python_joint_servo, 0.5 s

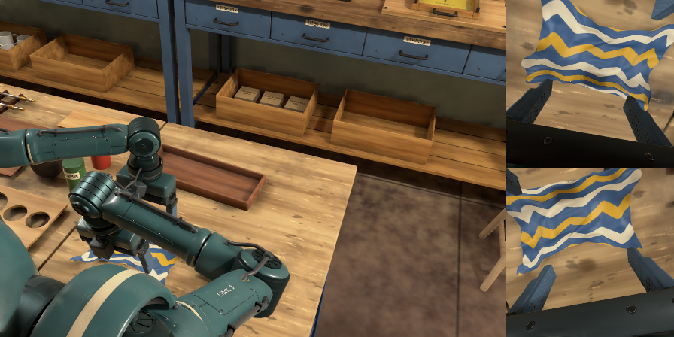R joints 58 14 -77 108 49 -103 85, 383 6 55, 20 -1 -98, 0 -100 1, 96. L joints 72 9 -80 70 74 -93 -119, 496 15 53, -8 2 -100, -2 100 2, 95. Torso joints 386. Base. Camera -148 -415 816, 74 23 -63, 33 -94 4
right.servo_j([1.009, 0.243, -1.346, 1.890, 0.860, -1.794, 1.481])
right.gripper.move(0.096)
left.servo_j([1.249, 0.163, -1.398, 1.229, 1.294, -1.632, -2.081])
left.gripper.move(0.095)
torso.move(0.386)
base.move(0.000, 0.000, 0.000)

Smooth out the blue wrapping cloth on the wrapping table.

right.servo_j([1.011, 0.203, -1.358, 1.810, 0.842, -1.752, 1.439])
left.servo_j([1.238, 0.183, -1.408, 1.237, 1.270, -1.600, -2.109])
